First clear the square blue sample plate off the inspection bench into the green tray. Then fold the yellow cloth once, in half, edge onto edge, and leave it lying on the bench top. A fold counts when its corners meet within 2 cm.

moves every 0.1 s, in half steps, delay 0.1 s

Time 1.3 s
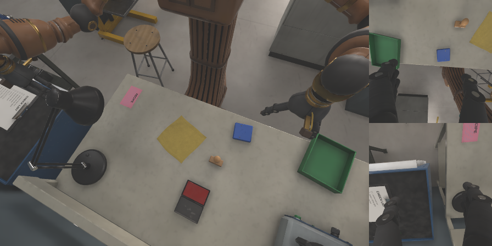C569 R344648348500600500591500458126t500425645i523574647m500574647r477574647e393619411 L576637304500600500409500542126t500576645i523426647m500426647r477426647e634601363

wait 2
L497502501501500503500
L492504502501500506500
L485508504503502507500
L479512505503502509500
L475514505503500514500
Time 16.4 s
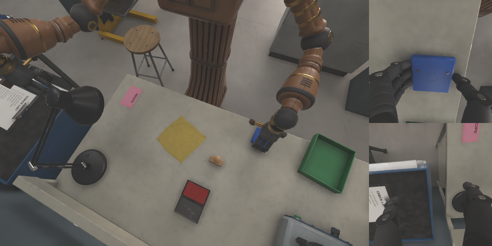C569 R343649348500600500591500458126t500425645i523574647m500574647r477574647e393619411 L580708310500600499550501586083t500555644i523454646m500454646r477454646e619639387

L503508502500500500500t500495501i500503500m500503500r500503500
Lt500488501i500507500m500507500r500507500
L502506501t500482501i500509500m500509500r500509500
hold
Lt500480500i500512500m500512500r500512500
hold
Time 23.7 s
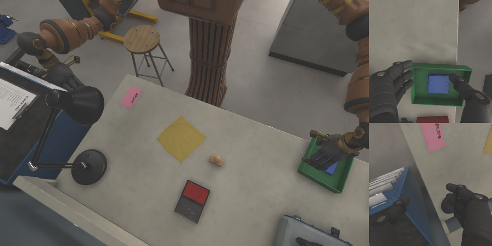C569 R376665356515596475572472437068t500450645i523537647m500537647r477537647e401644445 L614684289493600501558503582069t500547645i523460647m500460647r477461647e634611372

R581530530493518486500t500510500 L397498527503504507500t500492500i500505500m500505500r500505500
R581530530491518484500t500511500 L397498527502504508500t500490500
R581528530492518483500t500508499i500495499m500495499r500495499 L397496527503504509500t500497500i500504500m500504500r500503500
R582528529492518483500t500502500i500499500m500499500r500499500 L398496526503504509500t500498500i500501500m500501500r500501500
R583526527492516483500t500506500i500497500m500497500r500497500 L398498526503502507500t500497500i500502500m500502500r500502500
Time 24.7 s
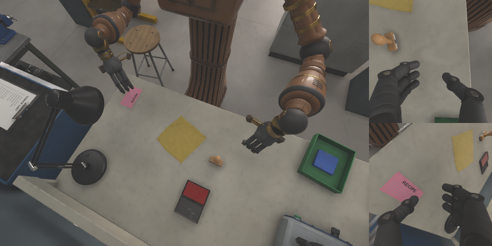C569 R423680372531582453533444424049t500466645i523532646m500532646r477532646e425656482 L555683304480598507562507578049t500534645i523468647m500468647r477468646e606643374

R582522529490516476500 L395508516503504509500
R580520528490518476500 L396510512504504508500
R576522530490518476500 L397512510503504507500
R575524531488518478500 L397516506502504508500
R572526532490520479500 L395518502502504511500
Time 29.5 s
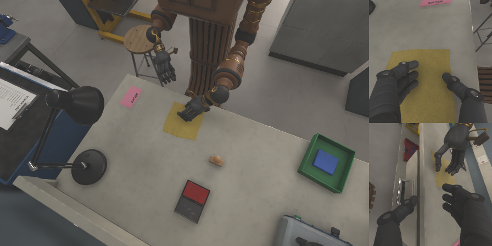C569 R470697392534555423471429436049t500466645i523533646m500533646r477533646e489640509 L488706348432573505532523592050t500534644i523467647m500467646r477467646e562663423

Lt500508502
L500498500
L501494503t500508502
L502492501
L511486491501498503500t500503500
L521482476504494505500t500496499
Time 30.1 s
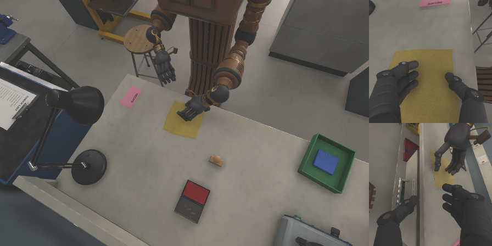C569 R469697392534555423471429436049t500466645i523533646m500533646r477533646e489641509 L488704348432573505532523592057t500541646i523467647m500467646r477467646e564663423

L532490464506492506500t500494499
L537500455504490508500t500494499
L535506459504492508500
L528508466504494505500
L518508476
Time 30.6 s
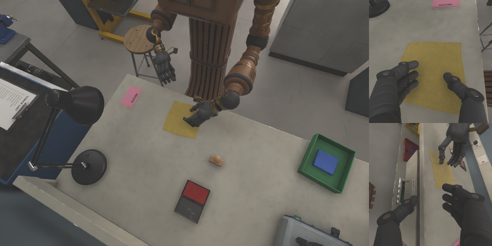C569 R470697392534555423471429436049t500466645i523533646m500533646r477533646e489641509 L496703339428569504524521595052t500536645i523467647m500467646r477467646e576662414

L512508486
L506506494
hold
hold
hold
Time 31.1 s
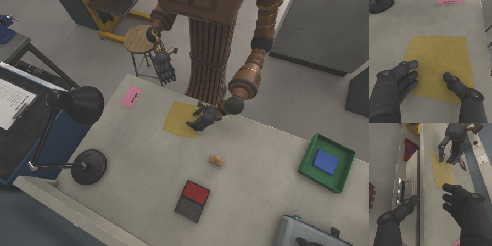C569 R470697392534555423471429436049t500466645i523533646m500533646r477533646e489640509 L499705335427568503523520595051t500535645i523467647m500467646r477467646e579662410

L500504500
L500506500
L498504499
hold
hold
hold
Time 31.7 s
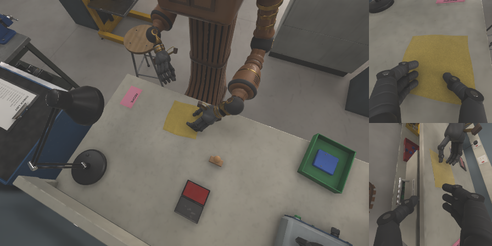C569 R470697392534555423471429436049t500466645i523533646m500533646r477533646e489640509 L499706335427568503523520595051t500535645i523467647m500467646r477467646e579662410

L495500511500502500500
L490500522497504501500
L483500537497504501500
L475500548500506500500
L470500555500508500500
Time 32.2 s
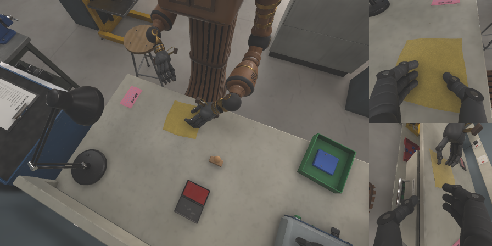C569 R470697392534555423471429436049t500466645i523533646m500533646r477533646e489640509 L495706342427568505526521594050t500535645i523467647m500467646r477467646e575662417

L470500559500508500500
L471500558500508500500
L474500550500508500500
L480500537
L488500525
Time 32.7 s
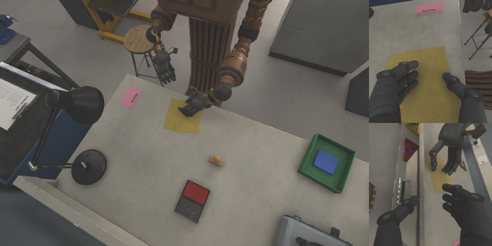C569 R470697392534555423471429436049t500466645i523533646m500533646r477533646e489640509 L488706356427568509532522592050t500534645i523467647m500467646r477467646e565661429

L493500514
hold
hold
hold
R502502497498500499500t500491500i500509500m500509500r500509500 L502488501
R504504493499498497500t500484500i500516500m500516500r500516500 L505478503497500501500
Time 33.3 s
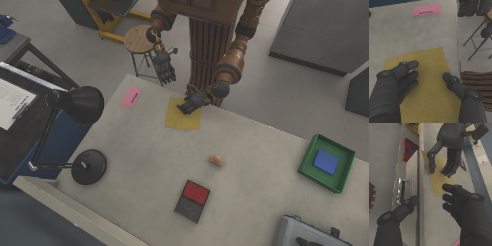C569 R470697392534555423471429436049t500466645i523533646m500533646r477533646e489640509 L487706358427568510532522592050t500535645i523467647m500467646r477467646e563661431

R505506489501496496500 L520476513489502502500
R508510484502494494500t500490500i500509500m500509500r500509500 L536478525481506504500
R511514481501494491500 L553486536473508504500
R513516477502492489500 L561494539468506505500
R515518474503490488500 L554500534464504507500
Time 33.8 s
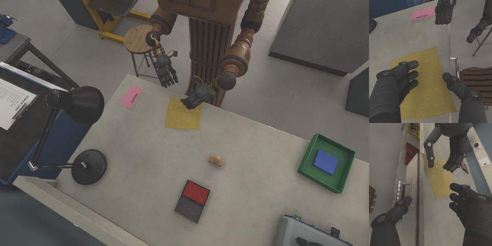C569 R471700388539553425470430435080t500451645i523548647m500548647r477548647e487644504 L494701363426568503535535587050t500535645i523467647m500467646r477467646e572658440

R516520470502490487500 L541508525464502510500
R512522467502492487500 L528514516466500511500
R510524468502494489500 L520518509466498511500
R506524473503494492500 L516522506467498514500
R503522478 L514524505467498514500
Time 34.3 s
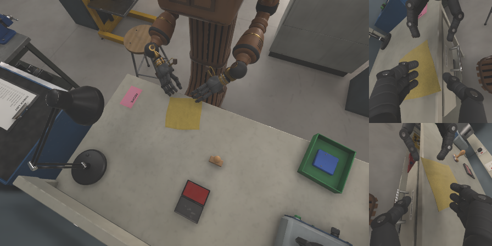C569 R476707379552549430467436431081t500450645i523549647m500549647r477549647e482653492 L505703369420557480531567567050t500535645i523467647m500467646r477467646e589646455

R501520481502498497500 L510530499471498511500
R500516486 L506536494474498509500
R499510490 L502532489481500507500
R500508493501500498500 L498524492489500505500
L498514496
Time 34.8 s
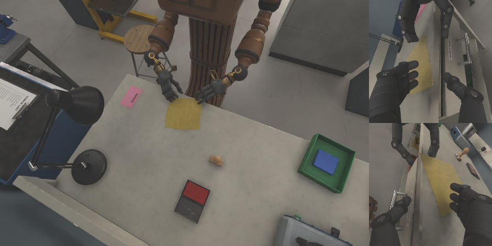C569 R476711375554549432467438429081t500450645i523549647m500549647r477549647e480655487 L507712368416543468524583550050t500535645i523467647m500467646r477467646e589647455

L498504499497500501500
hold
L500498500500500500500
L500500500
R500506500 L500506500
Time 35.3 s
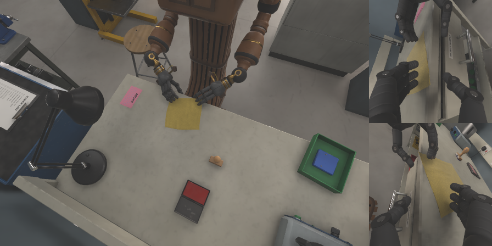C569 R476712375555549432466438429081t500450645i523549647m500549647r477549647e480655487 L507713367415542467523584549050t500535645i523467647m500467646r477467646e589647454

R500510500 L500510500
R500506500
hold
hold
R500502500 L502502501r500501500
R499502502 L499504502
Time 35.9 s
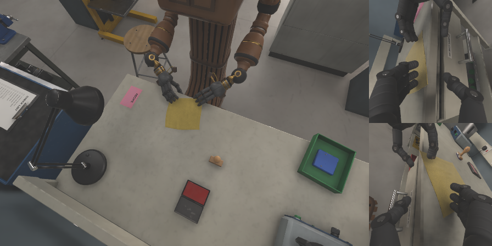C569 R476713375555549432466438429081t500450645i523549647m500549647r477549647e480655487 L507714367415542467523584549050t500535645i523467647m500467646r477466646e588648454

R497502512 L494502506
R493500524 L491500510
R491500535 L487500515r500503500
R490500539r500498500 L485500519
R490500544 L482500519
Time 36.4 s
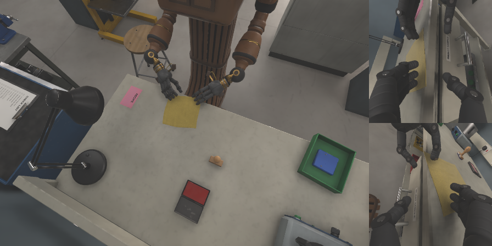C569 R474713382555549432466438429081t500450645i523549647m500549647r477550646e477654494 L504714370415542467523584549050t500535645i523467647m500467646r477465647e585647457

R489500545 L481500521r500504500
R489500541r500497500 L479500520
R490500539 L482502517
R492500533 L486502514r500504500
R495500525 L487500513
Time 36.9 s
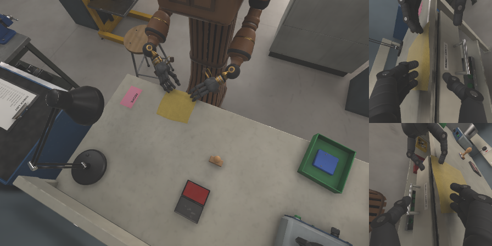C569 R472713392555549432466438429081t500450645i523549647m500549647r477550646e473650502 L499714375415542467522584549050t500535645i523467647m500467646r477466647e579646461

R498500513 L493500507
R499500504r500497501 Lr500505499
hold
Lr500505499
hold
Rt500504500i500496500m500496500r500495500 Lr500505499
R499494497499500502500t500512500i500488500m500488500r500488500 L500498500r500506499
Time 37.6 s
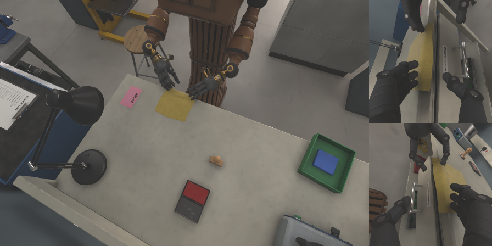C569 R471713395555548432466438429081t500450645i523549647m500549647r477549647e471649506 L498714376415542467523584549050t500535645i523467647m500467646r477466647e577645462

R498490496498502506500i500488500m500488500r500489500 L499494497
R497492493495506511500i500489500m500489500r500489500 L499492494503500499500
R496498488490510515500t500503500i500495500m500495500r500495500 L498490489
R493502486488512518500t500504500i500496500m500496500r500495500 L498492482504500498500r500502500
R492504483488512521500t500504500r500496500 L497496476505500496500r500498501
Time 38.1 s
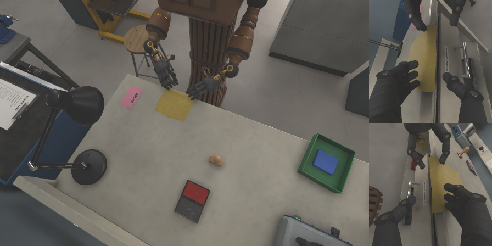C569 R470712393546549426469431435057t500460645i523535647m500535647r477537647e477647506 L498713375416543468523583550050t500535645i523467647m500467646r477471646e577646461

R490504476485512522500t500501500i500499500m500499500r500499500 L497494476504500498500r500496501
R487502472487512520500t500507499i500495499m500495499r500496499 L496490481506500499500
R486494471489508512500t500503500i500499500m500499500r500499500 L498486489
R488484475492502504500t500507499i500497499m500497499r500496499 L499484497
R493482486496500502500t500499500i500502500m500502500r500501500 L500488500r500499500
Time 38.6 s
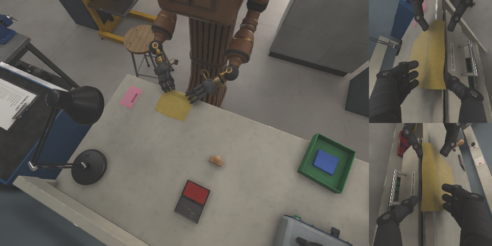C569 R466712385531546417476419446048t500466645i523532646m500532646r477533647e482647503 L497710370416545470524581553050t500535645i523467647m500467646r477468647e577647459

R498482496t500499500r500501500 L498490499
hold
R500496500
hold
hold
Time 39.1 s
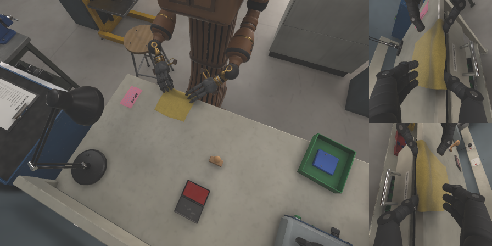C569 R466709384531546417476419447049t500466645i523533646m500533646r477533647e482647503 L497709370416545469524581553050t500535645i523467647m500467646r477467647e577647459

R506502506496498499500 L502496504497500501500
R513504513490496501500 L503494507
R519516515484494502500 L503490509496498502500
R518528510481492504500 L505486511493498503500
R514522497484492502500 L503486509493500503500
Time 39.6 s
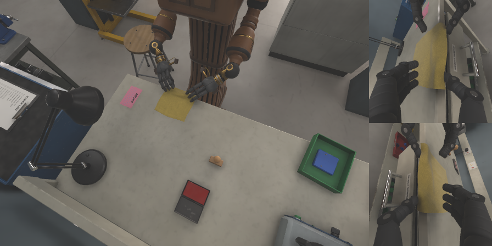C569 R468710386533540415478415452049t500466645i523533646m500533646r477533647e482647504 L497707371416544468524582552050t500535645i523467647m500467646r477467647e577646461

R511510488492492497500 L501490506496500502500
R508504491 L502496501
L500498500
hold
hold
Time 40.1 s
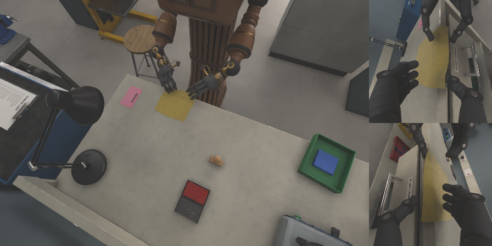C569 R471713385538533414480412457049t500466645i523533646m500533646r477533647e480649501 L498705372416542466522584549050t500535645i523467647m500467646r477467647e577644463

hold
hold
hold
R501498491500498500500
R503496485500496500500
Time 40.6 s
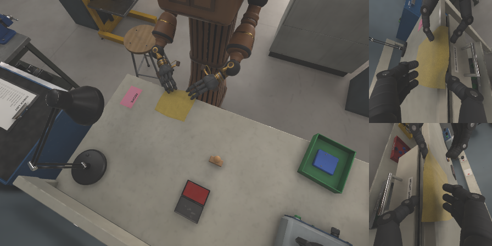C569 R471713385538533414480412457049t500466645i523533646m500533646r477533647e480649501 L498705372416542466522584549050t500535645i523467647m500467646r477467647e577644463

R502492487 L501498498
R501486491500498500500 L499498497
R497482498501500498500 L499498497
R493480507503504499500 L499500497
R489482512506506502500 L499500497
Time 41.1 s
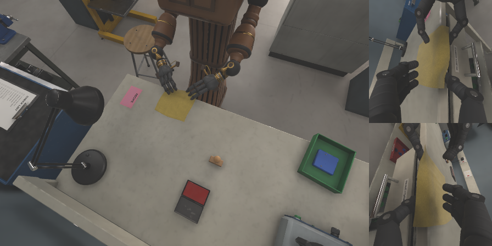C569 R471710382539534414480412456049t500466645i523533646m500533646r477533647e481649501 L498705371416542466522584549050t500535645i523467647m500467646r477467647e578645463

R489484512508508503500 L499498497
R487484508506508502500 L499498497
R486486507506508502500
R487488505506508502500
R488488504506508502500 L498498499500502500500
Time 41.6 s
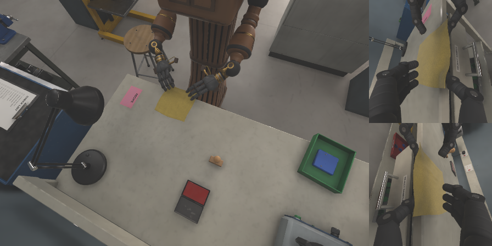C569 R467706385532540414479415452049t500466645i523533646m500533646r477533647e483646505 L498705371416542466522584549050t500535645i523467647m500467646r477467647e578645462

R493492503
L501500498
hold
hold
Rt500504500i500496500m500496500r500496500 Lt500496500i500504500m500504500r500504500
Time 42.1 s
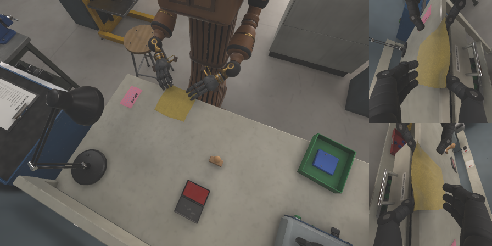C569 R466705385530542414478416451049t500466645i523533646m500533646r477533647e483645506 L498705371415542467523584549050t500535645i523467647m500467646r477467647e578645462

R501502503r500495500 L501500503500498500500t500495500i500505500m500505500r500505500
Rt500504500i500496500m500496500r500495500 L501502503t500495500i500505500m500505500r500505500
Rt500504500i500496500m500496500r500495500 L501502503t500495500i500505500m500505500r500505500
R502502501t500504500i500496500m500496500r500495500 Lt500494500i500505500m500505500r500505500
Rt500504500i500496500m500496500r500495500 L501502503t500494500i500505500m500505500r500505500
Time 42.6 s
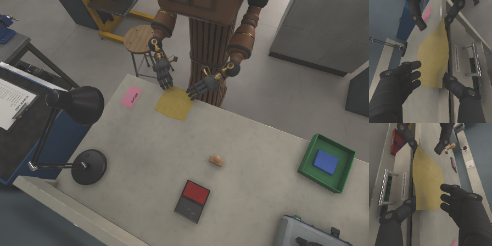C569 R466705386530542414478416451039t500471645i523527646m500527646r477526647e483645506 L498705371416542466522584549037t500528645i523474647m500474646r477474647e578645462

R501502503t500504500i500496500m500496500r500495500 Lt500494500i500505500m500505500r500505500
R501502503t500504500i500496500m500496500r500495500 L502500501t500494500i500505500m500505500r500505500
Rt500504500i500496500m500496500r500495500 L503500502t500494500i500505500m500505500r500505500
R502502501t500504500i500496500m500496500r500495500 L502502504t500494500i500505500m500505500r500505500
Rt500504500i500496500m500496500r500495500 Lt500494500i500505500m500505500r500505500
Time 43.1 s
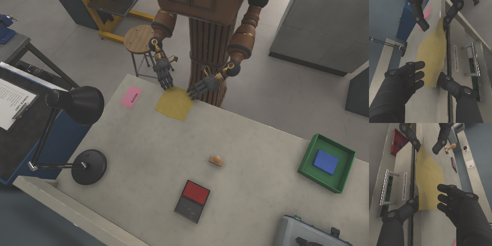C569 R466706386530542414478416451027t500476645i523522646m500522646r477519647e483645506 L498706372416542466522584549021t500520645i523481647m500481646r477481647e578645463

R501502503t500504500i500496500m500496500r500495500 L501502503t500494500i500505500m500505500r500505500
Rt500504500i500496500m500496500r500495500 Lt500494500i500505500m500505500r500505500
Rt500504500i500496500m500496500r500495500 Lt500494500i500505500m500505500r500506500
R501500503t500504500i500496500m500496500r500495500 L502502501t500494500i500505500m500505500r500506500
R501502503t500504500i500496500m500496500r500495500 Lt500494500i500505500m500505500r500506500
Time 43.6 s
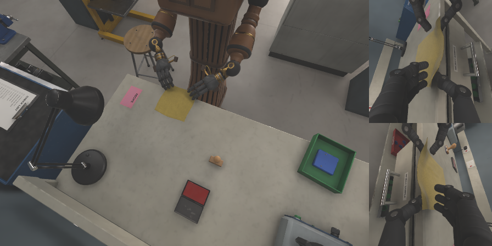C569 R466706387530542414478416451017t500481645i523516646m500516646r477513647e483645506 L498706372416542466522584549008t500513645i523488647m500487647r477488647e578645463

R502502501t500504500i500496500m500496500r500495500 L501502503t500494500i500505500m500505500r500506500
Rt500504500i500496500m500496500r500495500 Lt500494500i500505500m500505500r500506500
Rt500504501i500496501m500496501r500495500 Lt500494500i500505500m500505500r500506500
Rt500504500i500496500m500496500r500495499 Lt500493499i500505500m500507499r500506499
Rt500505500i500495500m500495500r500494500 Lt500497499i500506500m500503499
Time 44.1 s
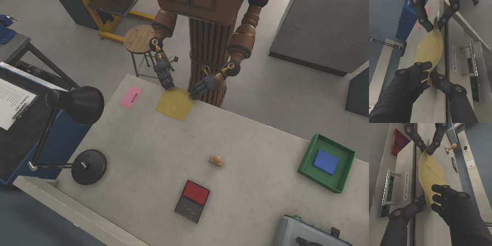C569 R467707387530542414478416451005t500487645i523510647m500510647r477505647e483645506 L498706372416542466522584549000t500508647i523495647m500490648r477498647e578644463

Rt500505500i500495500m500495500 Lt500495497i500501499m500505498r500502499
Rt500505500i500495500m500495500 Lt500494498
Rt500505500i500495500m500494500 Lt500494498i500499500m500506498
Rt500506500i500495500m500493500
Rt500503499i500499500m500497499
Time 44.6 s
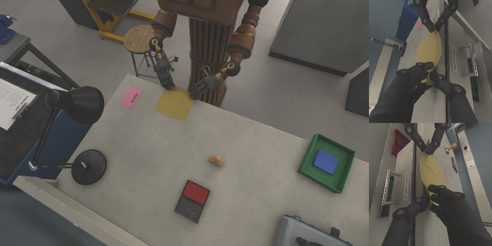C569 R467706387530542414478416451000t500490647i523503647m500507649r477501647e483645506 L498706372416542466522584549000t500507647i523497647m500490648r477500646e578644463

Rt500505498i500499500m500495498r500499500
hold
Rt500505498
Rr500499499
hold
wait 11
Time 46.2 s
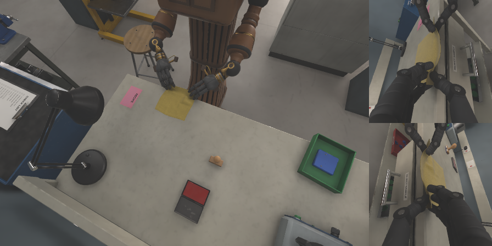C569 R467706387530542414478416451000t500491646i523502647m500508649r477499646e483645506 L498706372416542466522584549000t500507647i523497647m500490648r477500646e578644463

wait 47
R500498500507500497500 L500498500504500498500
R499496497512500493500 L499496497511500495500
R497494493518500491500 L497492493518500491500
R495492489524500490500 L495492489525500488500
R495490489528500487500 L495490489528502487500
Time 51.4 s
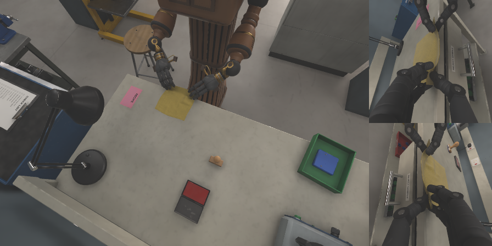C569 R466706386532550419473423442000t500491646i523502647m500508649r477499646e483646504 L498705372418550471526577558000t500507647i523497647m500490648r477500646e576646462

R495490489532500485500 L496490488531502487500
R493490488532500485500 L496490488532500485500
R493490488532500485500 L495490487532500485500
R493490488532500485500 L495490487532500485500
R495492487532500485500 L495492487532500485500
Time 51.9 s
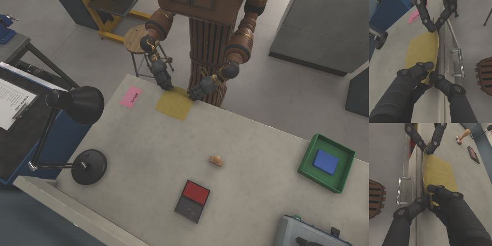C569 R465703384540566437464448423000t500491646i523502647m500508649r477499646e480652495 L497703369425566489535553577000t500507647i523497647m500490648r477500646e572652452

R493492486531500487500 L493492486532500485500
R493492486531500487500 L493494486532500485500
R493494486532498485500 L493494486531500487500
R492494483530498484500 L492494483529502486500
R492494483532500485500 L492494483530502484500
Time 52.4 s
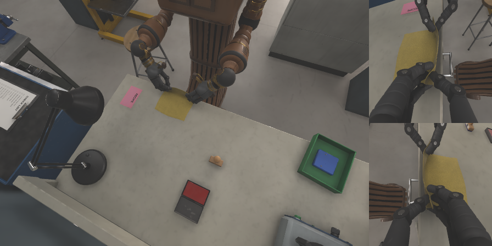C569 R463702380550576458459478411000t500491646i523502647m500508649r477499646e472660479 L495702365435575510540523589000t500507647i523497647m500490648r477500646e565660437

R491496482532500485500 L491494482532500485500
R490496479532500485500 L490496479532500485500
R488496478531500487500 L491498477532500485500
R488498478531500487500 L490498476531500487500
R488500475530498484500 L489498473531500487500
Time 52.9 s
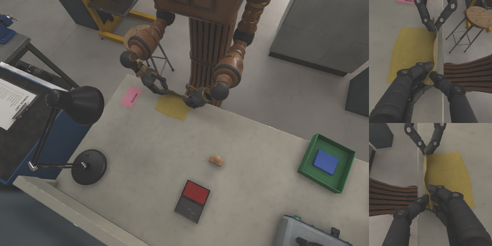C569 R461701375560578481458511410000t500491646i523502647m500508649r477499646e462663461 L493701360446577534541489590000t500507647i523497647m500490648r477500646e558663417

R486500467530498484500 L485500468531500487500
R482502459529500486500 L481504461529502486500
R479504457524500490500 L480504455523502487500
R479506457517500492500 L480504455517500492500
R483504464512500496500 L485504466511500495500
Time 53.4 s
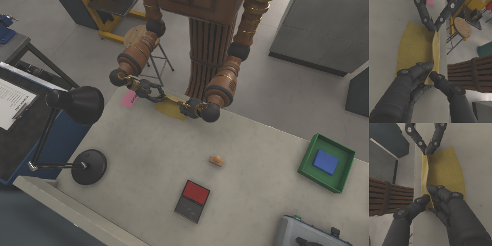C569 R456702365570571502462539416000t500491646i523502647m500508649r477499646e450662440 L488701350456572554539461584000t500507647i523497647m500490648r477500646e550662395

R490502479507500497500 L491502477507500497500
R497500491 L495500489
hold
hold
hold
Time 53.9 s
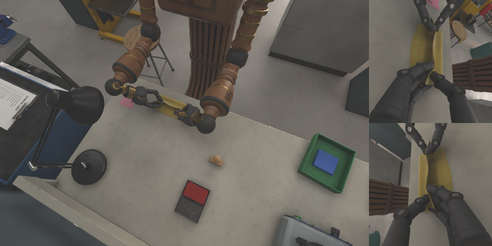C569 R454702360572570505463544418000t500491646i523502647m500508649r477499646e448660436 L486702345457570557538457582000t500507647i523497647m500490649r477500646e548660390

hold
hold
hold
hold
hold
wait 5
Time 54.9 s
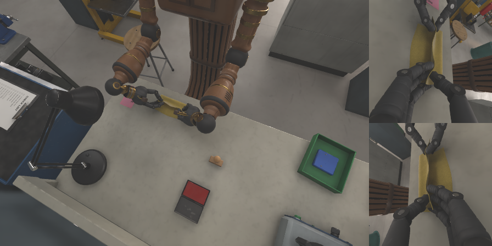C569 R454702360572570505463544418000t500491646i523502647m500508649r477499646e448660436 L486702345457570557538457582000t500507647i523497647m500490649r477500646e548660390

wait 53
R498498496499500502500 L498500496
R494498491 L496500492498498499500
R493498488499500502500 L495498489
R495500489496500502500 L495498489497500501500
R497498493
hold
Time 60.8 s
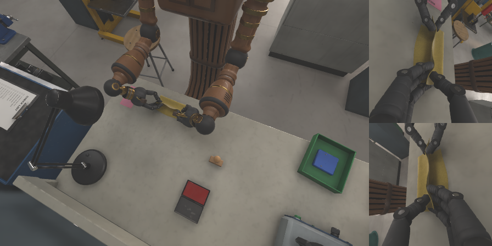C569 R453702358571571503462541417000t500491646i523502647m500508649r477499646e447660434 L485702343457571556538458583000t500507647i523497647m500490649r477500646e547660388

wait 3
R500500500
hold
hold
Rt500503499m500495498r500502501 Lt500496498i500499500m500505498r500499501
Rt500498499i500506500m500500498r500508501 Lt500503498i500494500m500501498r500493501
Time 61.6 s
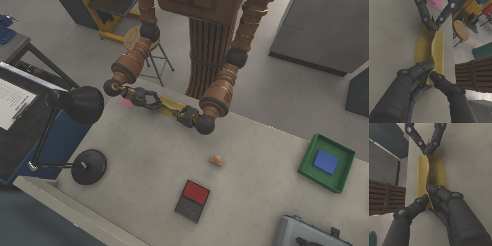C569 R453702358570571503462541417000t500491646i523502647m500508649r477499646e447660434 L485702343457571556538458583000t500507647i523497647m500490649r477500646e547660388

Rt500492499i500513500m500507498r500515501 Lt500510499i500488500m500495498r500486501
Rt500490499i500515500m500509498r500517500 Lt500513499i500486500m500493499r500484500
Rt500491499m500509499r500512500 Lm500492500
Lm500496500
Rt500497500
